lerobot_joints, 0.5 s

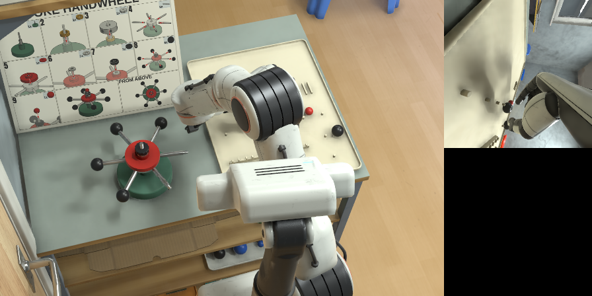R joints -11 31 114 -101 84 48, 546 -161 947, -43 -75 -50, 87 -50 0, 23, tips 21 35 176, 22 99 178, 9 61 105, -14 57 94, -30 56 85. Torso joints 540. Base. Camera -352 344 2333, 51 -19 -84, -30 -95 3
{"j1.pos": -10.6, "j2.pos": 31.4, "j3.pos": 113.9, "j4.pos": -100.8, "j5.pos": 84.1, "j6.pos": 47.8, "grip.pos": 17, "thumb_x.pos": 21.4, "thumb_y.pos": 35.2, "thumb_z.pos": 176.3, "index_x.pos": 21.9, "index_y.pos": 98.6, "index_z.pos": 178.0, "middle_x.pos": 8.9, "middle_y.pos": 61.4, "middle_z.pos": 105.1, "ring_x.pos": -13.9, "ring_y.pos": 57.0, "ring_z.pos": 93.6, "little_x.pos": -30.5, "little_y.pos": 55.7, "little_z.pos": 84.7, "t1.pos": 539.9, "forward.pos": 0.0, "left.pos": 0.0, "turn_left.pos": 0.0}

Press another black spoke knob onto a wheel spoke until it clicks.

{"j1.pos": -10.7, "j2.pos": 34.1, "j3.pos": 113.3, "j4.pos": -101.3, "j5.pos": 83.6, "j6.pos": 50.2, "grip.pos": 17, "thumb_x.pos": 21.6, "thumb_y.pos": 35.3, "thumb_z.pos": 176.2, "index_x.pos": 21.7, "index_y.pos": 97.6, "index_z.pos": 177.8, "middle_x.pos": 8.9, "middle_y.pos": 61.5, "middle_z.pos": 105.3, "ring_x.pos": -14.0, "ring_y.pos": 56.9, "ring_z.pos": 93.7, "little_x.pos": -30.2, "little_y.pos": 55.7, "little_z.pos": 84.8, "t1.pos": 540.0, "forward.pos": 0.1, "left.pos": 0.0, "turn_left.pos": 0.0}
